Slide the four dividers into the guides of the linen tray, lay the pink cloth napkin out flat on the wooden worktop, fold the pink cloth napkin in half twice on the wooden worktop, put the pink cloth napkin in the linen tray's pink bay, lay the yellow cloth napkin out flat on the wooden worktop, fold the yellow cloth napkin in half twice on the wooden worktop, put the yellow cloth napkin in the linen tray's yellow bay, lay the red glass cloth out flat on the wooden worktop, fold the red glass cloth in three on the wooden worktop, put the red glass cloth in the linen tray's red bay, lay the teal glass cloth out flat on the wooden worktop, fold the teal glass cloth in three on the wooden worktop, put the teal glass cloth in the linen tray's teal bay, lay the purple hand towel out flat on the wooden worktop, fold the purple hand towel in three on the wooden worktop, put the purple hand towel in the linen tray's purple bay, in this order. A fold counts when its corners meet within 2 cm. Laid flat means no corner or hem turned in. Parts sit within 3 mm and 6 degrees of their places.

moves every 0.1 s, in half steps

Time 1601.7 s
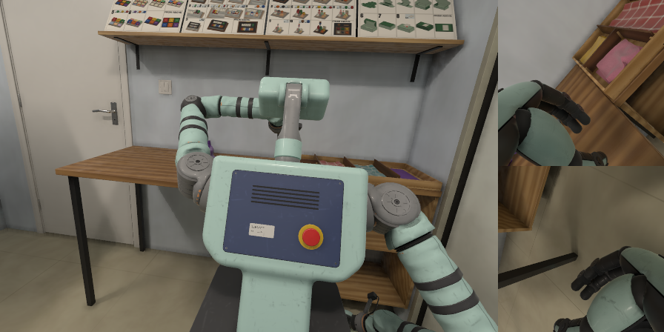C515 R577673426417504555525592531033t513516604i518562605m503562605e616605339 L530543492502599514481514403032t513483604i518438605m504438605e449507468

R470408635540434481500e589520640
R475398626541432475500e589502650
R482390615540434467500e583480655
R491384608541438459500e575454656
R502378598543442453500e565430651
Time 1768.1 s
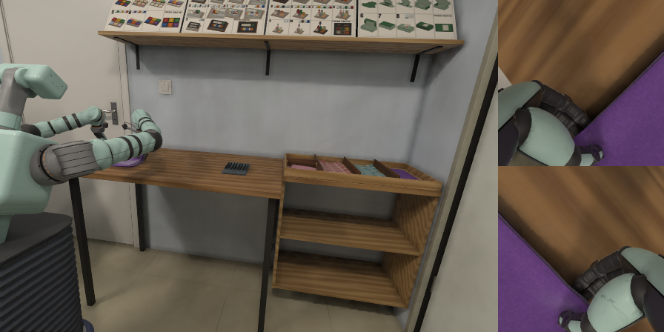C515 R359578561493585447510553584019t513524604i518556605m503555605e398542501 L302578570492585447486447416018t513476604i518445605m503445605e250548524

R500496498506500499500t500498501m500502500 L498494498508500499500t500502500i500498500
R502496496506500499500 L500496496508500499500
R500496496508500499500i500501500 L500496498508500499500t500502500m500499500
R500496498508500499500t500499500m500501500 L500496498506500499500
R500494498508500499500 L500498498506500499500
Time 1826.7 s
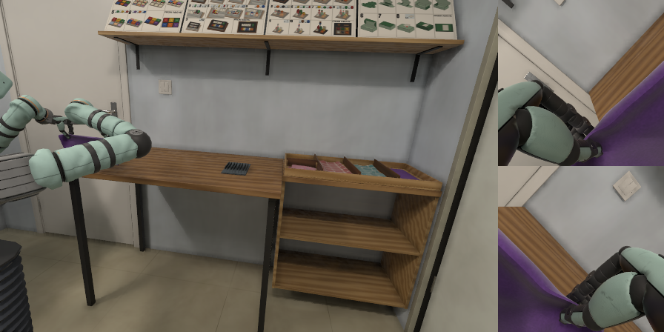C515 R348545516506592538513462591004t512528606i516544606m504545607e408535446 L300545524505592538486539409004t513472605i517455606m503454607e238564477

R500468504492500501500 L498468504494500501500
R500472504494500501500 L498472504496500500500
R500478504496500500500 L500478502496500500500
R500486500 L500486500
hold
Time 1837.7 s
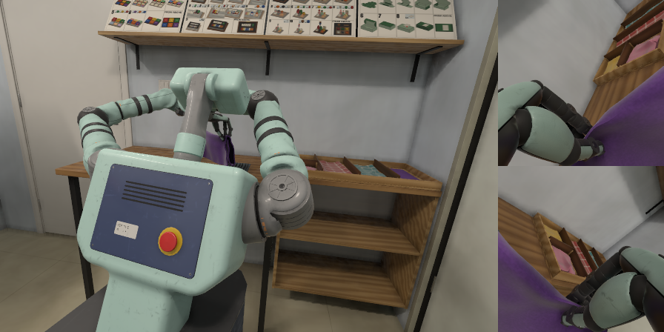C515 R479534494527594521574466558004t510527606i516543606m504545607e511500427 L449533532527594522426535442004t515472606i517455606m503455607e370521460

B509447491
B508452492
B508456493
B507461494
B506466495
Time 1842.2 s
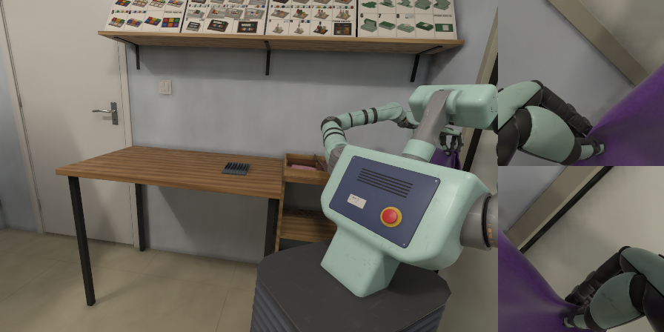C515 R693534482534594496594466490004t508527606i516542605m504545607e670500412 L698534530535594497407535509003t517472606i517455606m503456606e591521533

hold
hold
hold
hold
hold
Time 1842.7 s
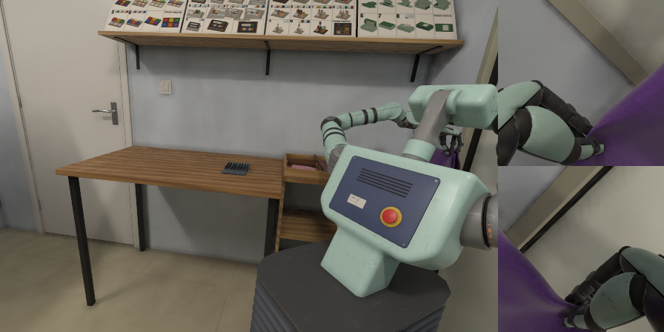C515 R693534482534594496594466490004t508527606i516542605m504545607e670500412 L698534530535594497407535509003t517472606i517455606m503456606e591521533

hold
hold
hold
hold
hold
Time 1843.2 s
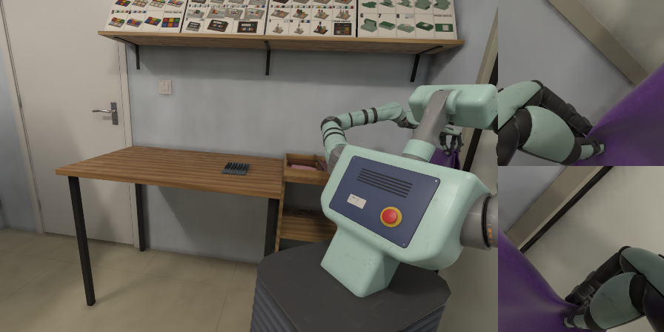C515 R693534482534594496594466490004t508527606i516542605m504545607e670500412 L698534530535594497407535509003t517472606i517455606m503456606e591521533

hold
hold
hold
hold
hold
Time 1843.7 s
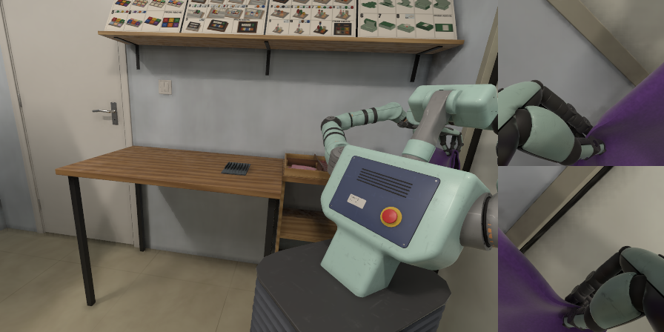C515 R693534482534594496594466490004t508527606i516542605m504545607e670500412 L698534530535594497407535509003t517472606i517455606m503456606e591521533

hold
hold
hold
hold
hold
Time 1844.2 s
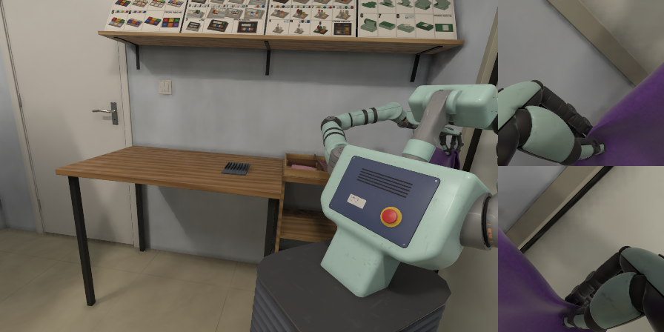C515 R693534482534594496594466490004t508527606i516542605m504545607e670500412 L698534530535594497407535509003t517472606i517455606m503456606e591521533

hold
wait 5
B503504499
B509513498
B517525496
B525536495
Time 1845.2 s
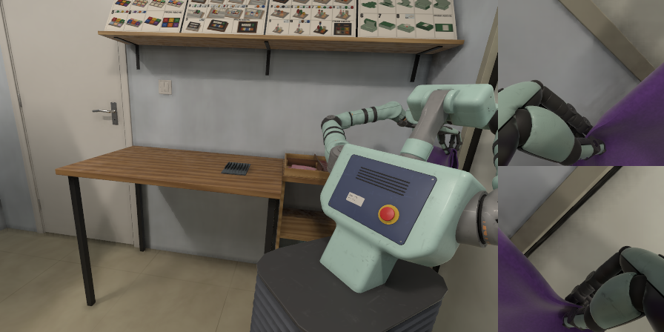C515 R694533485534594496593466490004t508527606i516542605m504545607e671500419 L699533533535594497407535510003t517472606i517455606m503456606e593521540

B530543494
B531546493
B530545493
B527539494
B521530495
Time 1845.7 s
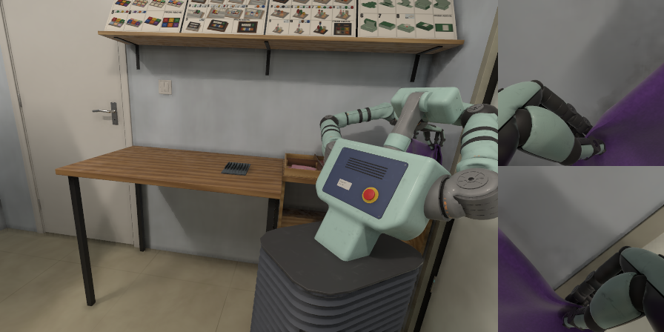C515 R700534512534594495593466488004t507527606i516542605m504545607e675500444 L706534560535594495407535512003t517472606i517455606m503456606e600521568

B512518497
hold
hold
hold
hold
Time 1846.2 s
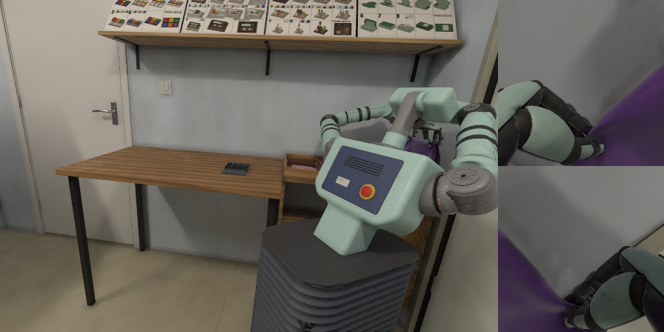C515 R701533517534594495593466487004t507527606i516542605m504545607e676500449 L708533565535594496407535513003t517472606i517455606m503456606e601521573

hold
hold
hold
hold
hold
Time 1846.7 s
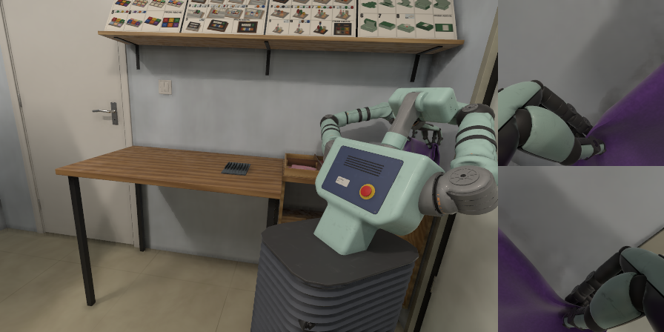C515 R702534518534594495593466487004t507527606i516542605m504545607e676500449 L708533566534594495407535513003t517472606i517455606m503456606e601521573

hold
hold
hold
hold
hold
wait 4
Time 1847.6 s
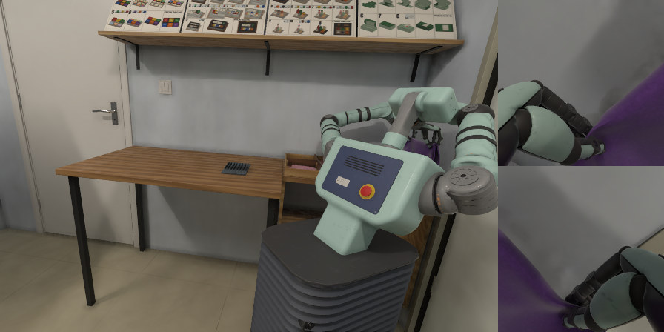C515 R702534518534594495593466487004t507527606i516542605m504545607e676500449 L708533566534594495407535513003t517472606i517455606m503456606e601521573

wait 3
R501496494 L503496494 B500500501
R505496487500502500500 L508496487500502500500 B500500504
R508496483500504500500 L514496482500504500500 B500500508
R512496478500506500500 L520496480500504500500 B499500511
R515496474500506500500 L523496475500506500500 B499500513
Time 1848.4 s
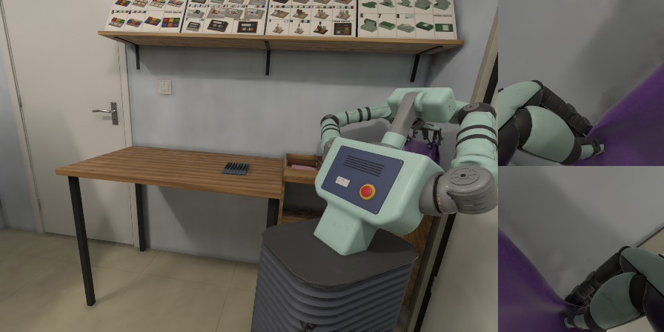C515 R702534518534594495593466486004t507527606i516542605m504545607e677499449 L709534566534594495407535513003t517472606i517455606m503456606e602521573

R518496470500506500500 L528494466502508500500 B499500516
R522496467500508500500 L534496464502508500500 B499500518
R524498465500508500500 L538498463500506498500 B499500520
R526498463500508500500 L538496461500508498500 B499500521
R526496463500510500500 L539496459500508500500 B499500522
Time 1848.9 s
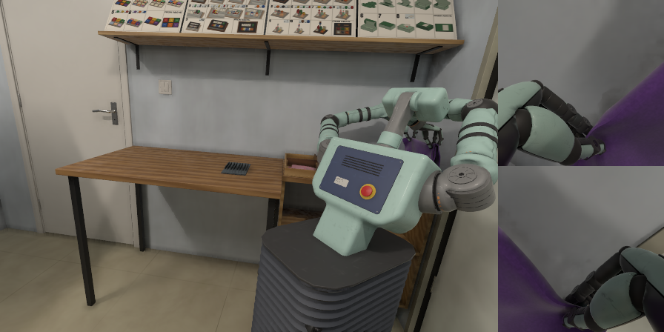C515 R702534518534594495593466487004t507527606i516542605m504545607e679496449 L709533566534594495407535513003t517472606i517455606m503456606e602521572

R525494461500510500500 L541496459500508500500 B499500522
R525496461500508500500e526500479 L539496459500508498500e548498484 B498501522
R524498463500508500500e526502481 L537496459500508498500 B498501521
R522496465500508500500e518500484 L534494464502508498500 B499500520
R522496467500508500500e516500484 L532498468502508500500 B499500518
